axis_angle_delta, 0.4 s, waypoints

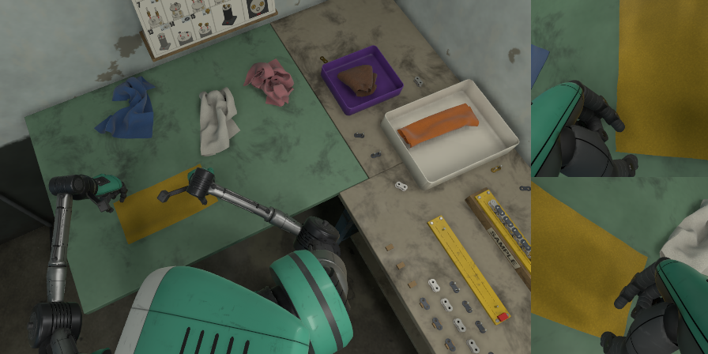R 465 -112 866, -24 1 -97, 96 -11 -24, 17, tips 15 24 124, 15 69 125, 7 43 74, -10 40 66, -21 39 60. L 556 131 867, -18 21 -96, -48 84 27, 17, tips 15 -25 124, 15 -69 125, 6 -43 74, -10 -40 66, -22 -39 60. Base. Camera -14 -92 2042, 35 -17 -92, -45 -89 0

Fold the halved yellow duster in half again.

right position: -1.2 0.1 -0.5; rotation: -0.06 -0.89 -0.46 6.8; gripper: 1.7; thumb: 0.0 0.1 0.0; index: -0.1 -0.1 0.0; middle: 0.0 0.0 0.0; ring: 0.0 0.0 -0.1; little: 0.0 0.0 0.0
left position: -0.4 0.0 -0.6; rotation: -0.27 -0.27 -0.92 17.7; gripper: 1.7; thumb: 0.0 0.0 0.0; index: 0.0 0.1 0.0; middle: 0.0 0.0 -0.1; ring: 0.0 0.0 0.0; little: 0.0 0.0 0.0
base: 0.0 0.0 0.0
